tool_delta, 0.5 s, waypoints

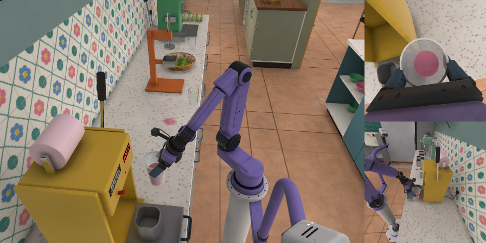R -101 775 691, -53 84 11, 20 0 98, 83. Camera 995, 0 63 78, 100 0 0

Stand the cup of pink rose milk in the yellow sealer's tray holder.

R490380472521499467493
